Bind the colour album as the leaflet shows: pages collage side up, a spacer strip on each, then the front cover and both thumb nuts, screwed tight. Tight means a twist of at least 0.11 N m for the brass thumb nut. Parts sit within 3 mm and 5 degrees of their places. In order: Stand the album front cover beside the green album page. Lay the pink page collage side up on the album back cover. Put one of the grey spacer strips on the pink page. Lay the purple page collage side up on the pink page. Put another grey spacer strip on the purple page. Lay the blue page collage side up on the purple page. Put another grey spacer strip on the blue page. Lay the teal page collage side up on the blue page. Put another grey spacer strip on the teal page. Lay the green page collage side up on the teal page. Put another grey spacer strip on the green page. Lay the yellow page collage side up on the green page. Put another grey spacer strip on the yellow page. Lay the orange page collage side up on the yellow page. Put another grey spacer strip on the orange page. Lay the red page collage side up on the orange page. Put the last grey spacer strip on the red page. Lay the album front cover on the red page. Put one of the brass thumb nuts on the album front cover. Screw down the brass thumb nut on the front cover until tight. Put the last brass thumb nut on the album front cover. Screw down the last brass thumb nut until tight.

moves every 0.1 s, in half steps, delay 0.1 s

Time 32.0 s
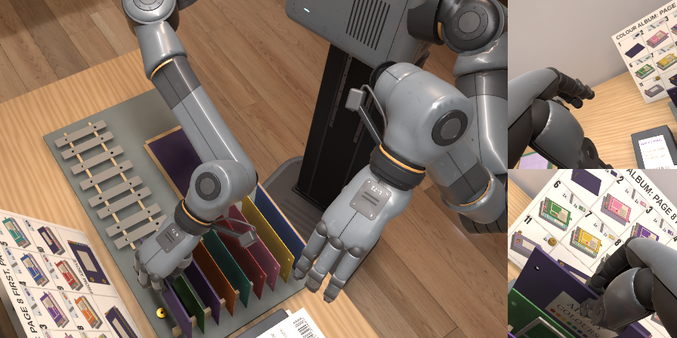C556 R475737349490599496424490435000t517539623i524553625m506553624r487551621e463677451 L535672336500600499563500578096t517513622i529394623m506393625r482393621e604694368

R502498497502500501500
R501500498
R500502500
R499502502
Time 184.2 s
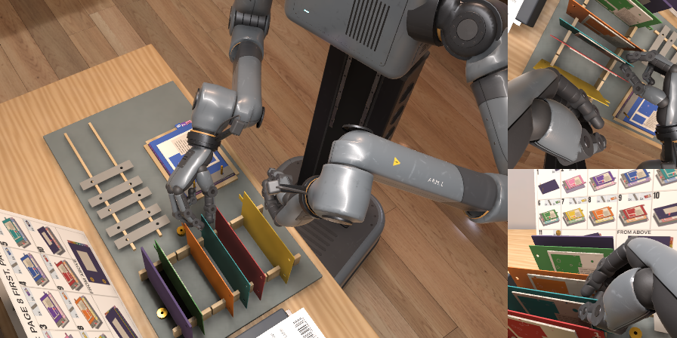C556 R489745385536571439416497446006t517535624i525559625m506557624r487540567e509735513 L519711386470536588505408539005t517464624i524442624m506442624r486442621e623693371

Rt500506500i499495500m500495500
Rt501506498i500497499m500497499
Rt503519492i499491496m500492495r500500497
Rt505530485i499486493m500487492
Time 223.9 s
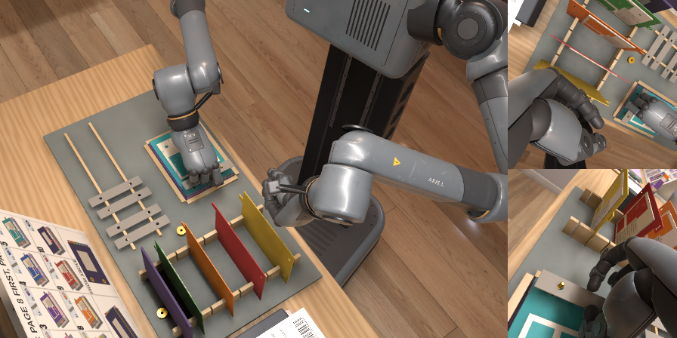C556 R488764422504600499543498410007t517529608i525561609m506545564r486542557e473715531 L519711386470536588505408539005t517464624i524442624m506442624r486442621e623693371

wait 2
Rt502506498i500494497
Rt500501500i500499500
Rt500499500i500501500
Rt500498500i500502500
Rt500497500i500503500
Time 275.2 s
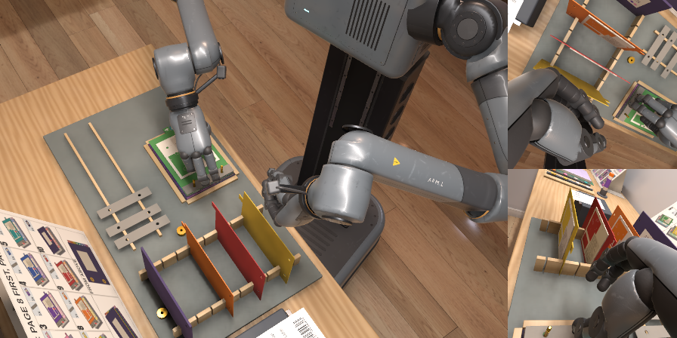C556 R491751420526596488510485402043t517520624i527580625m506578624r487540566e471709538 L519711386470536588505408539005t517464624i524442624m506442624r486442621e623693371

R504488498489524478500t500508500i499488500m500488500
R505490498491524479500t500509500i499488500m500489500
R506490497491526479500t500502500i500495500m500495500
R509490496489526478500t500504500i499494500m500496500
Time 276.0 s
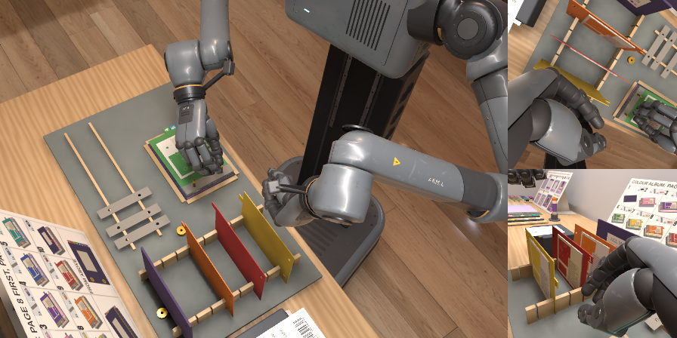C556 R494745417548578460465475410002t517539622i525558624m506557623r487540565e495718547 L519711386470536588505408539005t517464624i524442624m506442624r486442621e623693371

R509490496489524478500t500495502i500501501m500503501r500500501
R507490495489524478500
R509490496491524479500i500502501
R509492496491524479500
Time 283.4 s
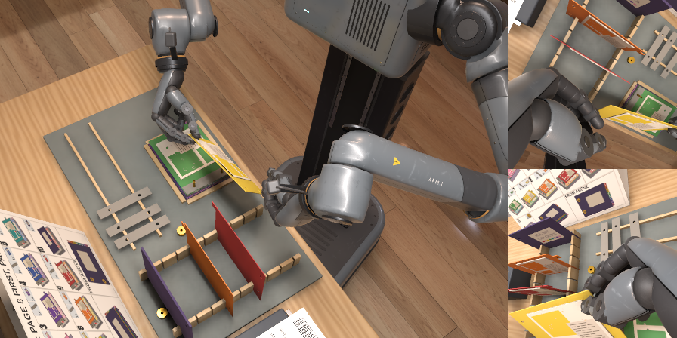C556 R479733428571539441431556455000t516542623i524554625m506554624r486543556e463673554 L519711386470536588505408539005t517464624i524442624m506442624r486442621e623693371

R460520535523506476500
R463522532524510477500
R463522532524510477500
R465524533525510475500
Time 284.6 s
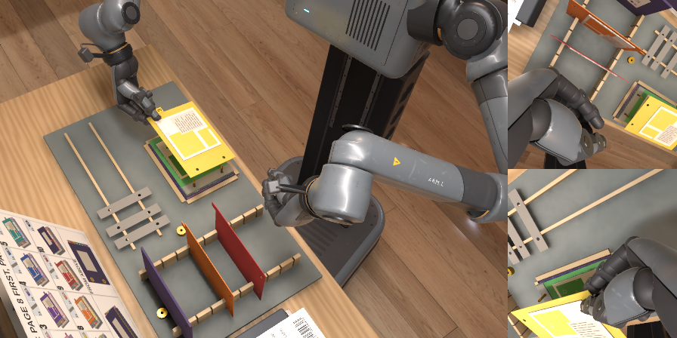C556 R459747447578528443468595502000t517542623i524554625m506554624r486543556e457664548 L519711386470536588505408539005t517464624i524442624m506442624r486442621e623693371

R499526502515504481500
R502518501511502488500
R501510498507502492500
hold
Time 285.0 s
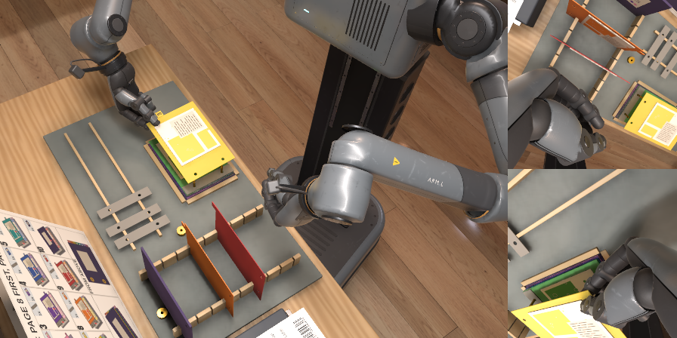C556 R458752448580523444482597514000t517542623i524554625m506554624r486543556e456672545 L519711386470536588505408539005t517464624i524442624m506442624r486442621e623693371

hold
R500500500
hold
hold
R502502501500502500500
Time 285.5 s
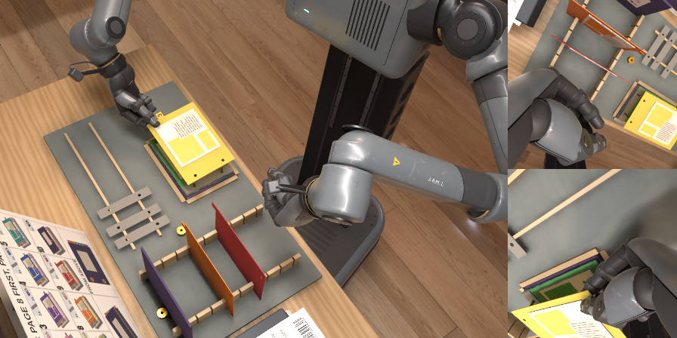C556 R458753447579522444483597515000t517542623i524554625m506554624r486543556e456673545 L519711386470536588505408539005t517464624i524442624m506442624r486442621e623693371

R502506501
R502510501501504503500
R501510503500504504500
R502508504
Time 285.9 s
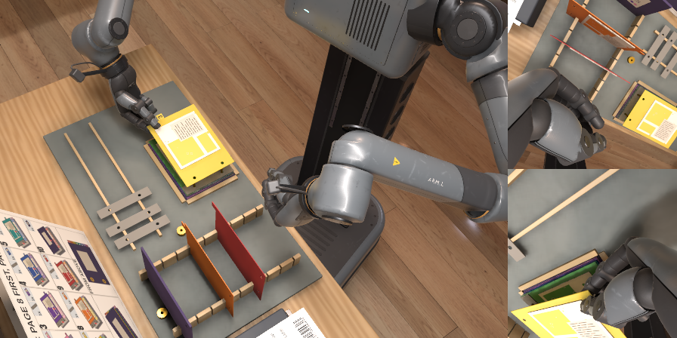C556 R458755448578524442482597515000t517542623i524554625m506554624r486543556e456673545 L519711386470536588505408539005t517464624i524442624m506442624r486442621e623693371

R501506503499502502500
R500504500i498480490
hold
hold
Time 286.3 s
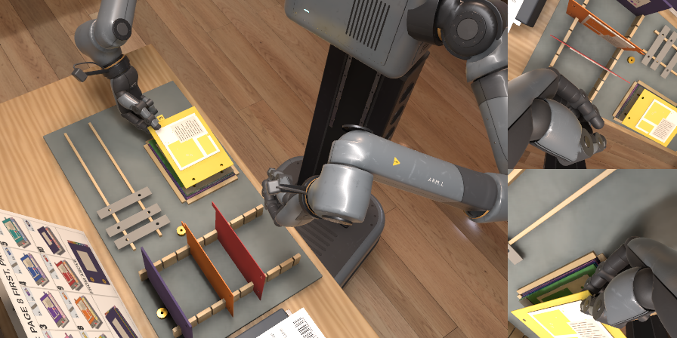C556 R458756448577524441481597515000t517542623i524554625m506553624r486543556e457673546 L519711386470536588505408539005t517464624i524442624m506442624r486442621e623693371

R500500500
R500502500
R500504500
R500504500
R500504500
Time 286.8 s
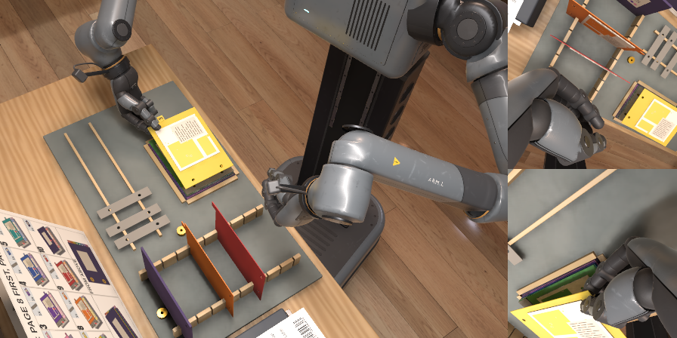C556 R458756448577524441481597515000t517542623i524554625m506553624r486543556e457674546 L519711386470536588505408539005t517464624i524442624m506442624r486442621e623693371

R500504500
R502504501
R502506501
hold
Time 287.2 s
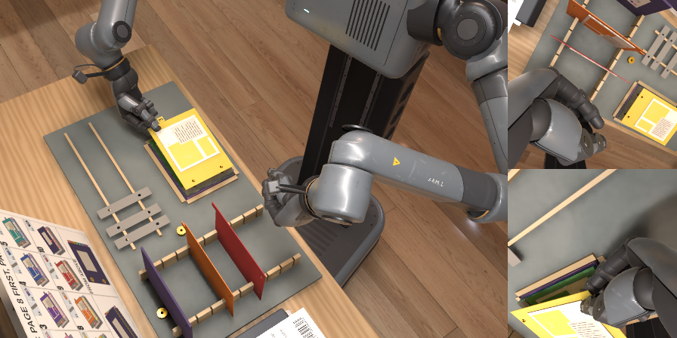C556 R458757448577524441481597515000t517542623i524554625m506553624r486543556e457675546 L519711386470536588505408539005t517464624i524442624m506442624r486442621e623693371

R500502500
hold
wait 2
R500500500502500501500
hold
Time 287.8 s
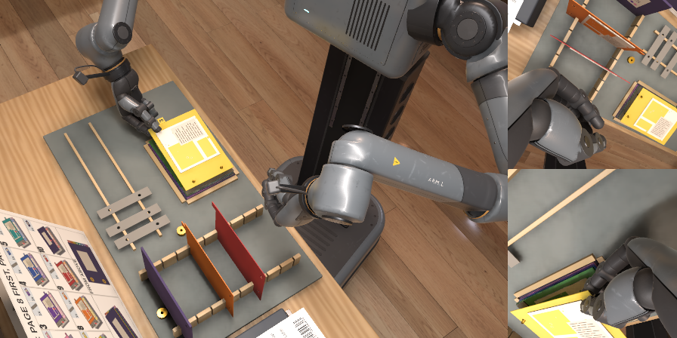C556 R458758448577524441481597515000t517542623i524554625m506553624r486543556e457675545 L519711386470536588505408539005t517464624i524442624m506442624r486442621e623693371

R501500498503500502500
R501502498503500502500
R501502498503500502500
R501502498503498502500
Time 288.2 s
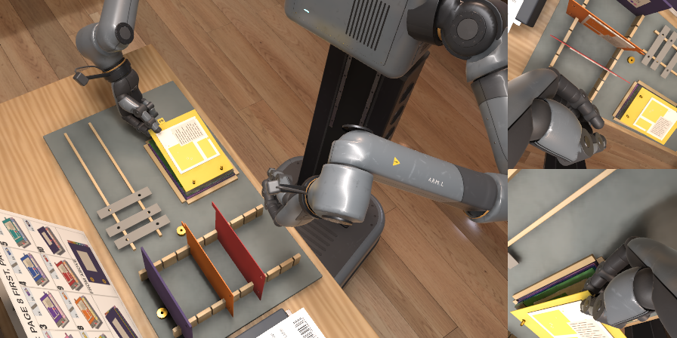C556 R458759448577527441480596518000t517542623i524554625m506553624r486543556e456675545 L519711386470536588505408539005t517464624i524442624m506442624r486442621e623693371

R500500500503498502500
R500500500503500502500
hold
hold
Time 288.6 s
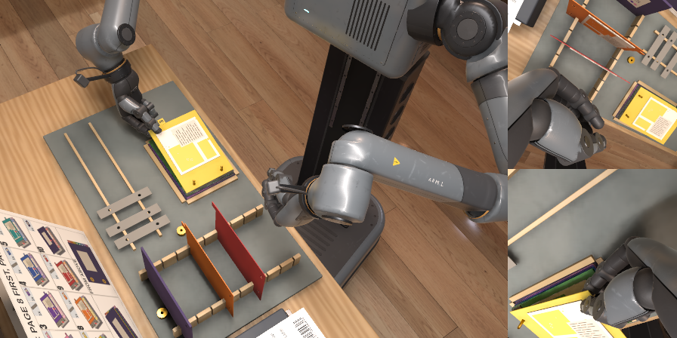C556 R458759447577529443478596520000t517542623i524554625m506553624r486543556e456675544 L519711386470536588505408539005t517464624i524442624m506442624r486442621e623693371

Rt505524489i499484493m500490495
Rt502508497i500494498m500496498
Rt500499500i500501500m500501500
Rt500499500i500501500m500501500
Rt500499500i500502500m500502500
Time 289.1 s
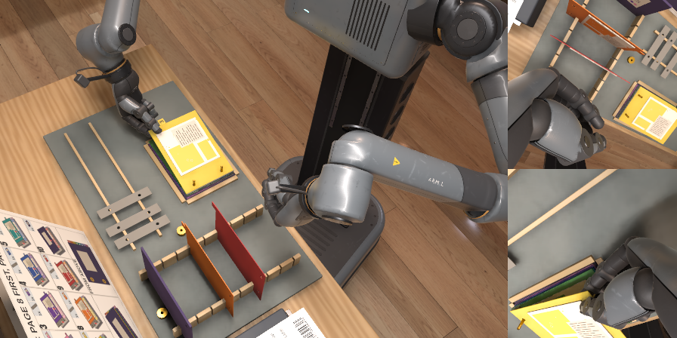C556 R458759448577529443478596520000t517540624i524555625m506555624r486543556e456675544 L519711386470536588505408539005t517464624i524442624m506442624r486442621e623693371

Rt500499500i500502500m500502500
Rt500494500i501506500m500506500r500499502
Rt500493500i501506499m500507500r500499505
Rt500494500m500504500r500497506
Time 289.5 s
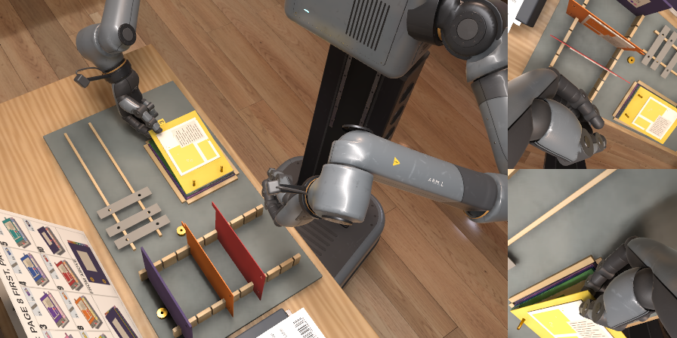C556 R458759448577529443478596520004t517538624i524558625m506558624r486543557e456675544 L519711386470536588505408539005t517464624i524442624m506442624r486442621e623693371

Rr500498506
Rr500499505
hold
Rr500500502
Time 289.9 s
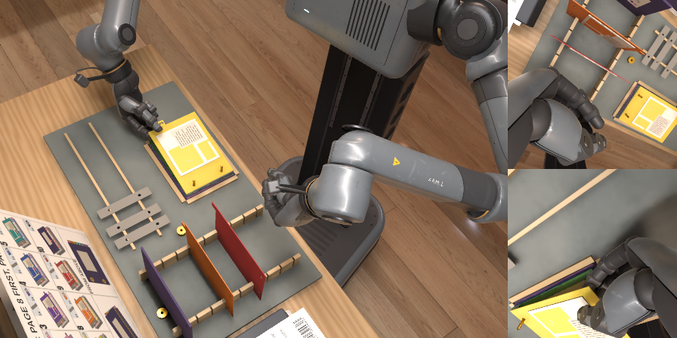C556 R458759448577529443478596520014t517532623i525563624m506562624r487540565e456675544 L519711386470536588505408539005t517464624i524442624m506442624r486442621e623693371

hold
hold
hold
R500500500502500501500
R500500500502500504500
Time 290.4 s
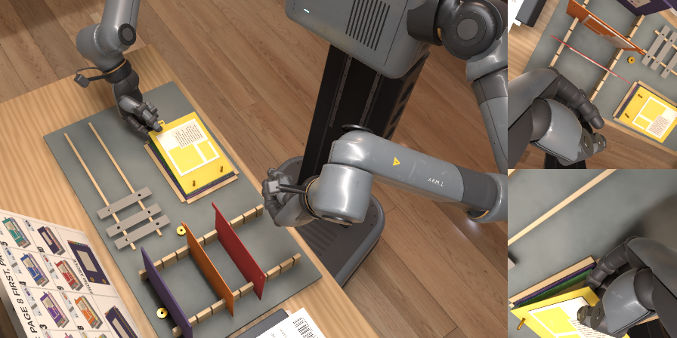C556 R458759448576529443478596520014t517532624i525563624m506562624r487540566e456675544 L519711386470536588505408539005t517464624i524442624m506442624r486442621e623693371

R500498500505500507500
R500498500507500511500
R498500499507500511500
R501500498508500509500
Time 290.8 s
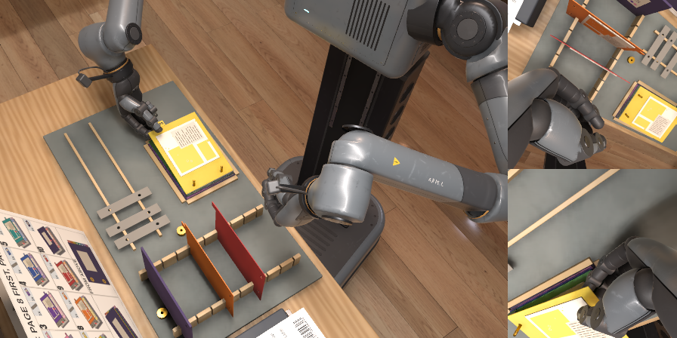C556 R458759448574538444472593525014t517532624i525563624m506562624r487540566e455673544 L519711386470536588505408539005t517464624i524442624m506442624r486442621e623693371

R500502500508500509500
R499502502507500511500
R499502502507500511500
R500500500507500511500
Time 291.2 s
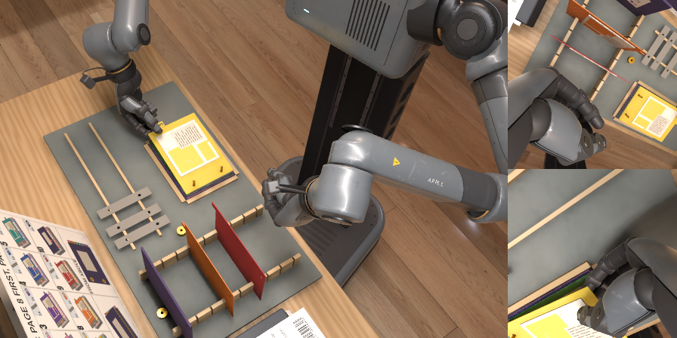C556 R458760448571546447465589530014t517532624i525563624m506562624r487540566e455672544 L519711386470536588505408539005t517464624i524442624m506442624r486442621e623693371

R500500500507500511500
R497500501507500508500
R495500502506500506500
R491502504502500504500
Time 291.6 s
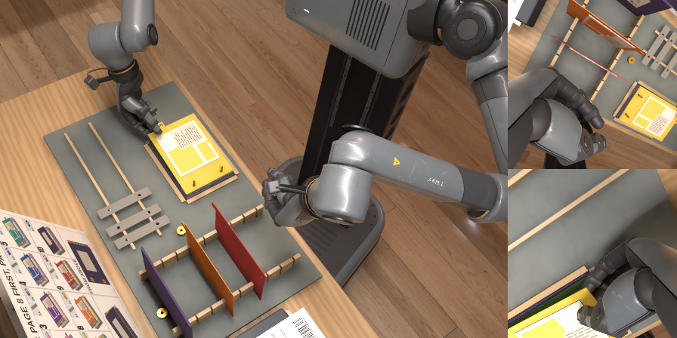C556 R457760448568554450459584535014t517532624i525563624m506562624r487540566e454671543 L519711386470536588505408539005t517464624i524442624m506442624r486442621e623693371

R489502507
R486500508
R486498508
R485496510
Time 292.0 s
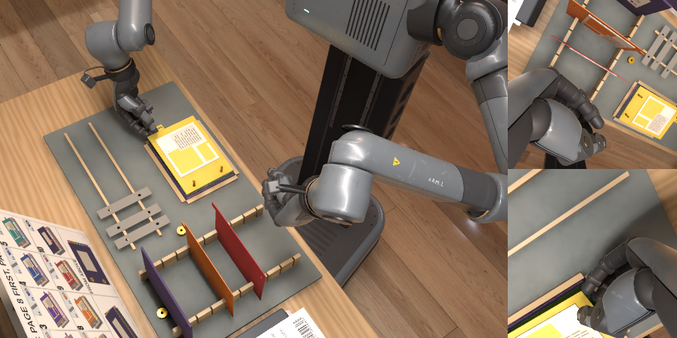C556 R454760450567554450458584535014t517532624i525563624m506562624r487540566e454670543 L519711386470536588505408539005t517464624i524442624m506442624r486442621e623693371

R481490512
R479484513
R481484510
R486488508
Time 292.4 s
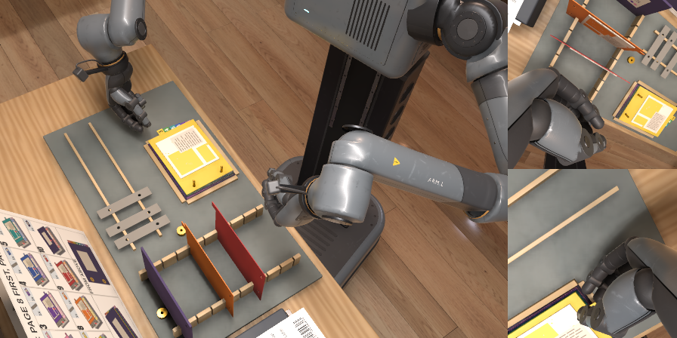C556 R451758452567554449458584535014t517532624i525563624m506562624r487540566e455667544 L519711386470536588505408539005t517464624i524442624m506442624r486442621e623693371

R494492503
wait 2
R500500500
hold
R499500497499496502500
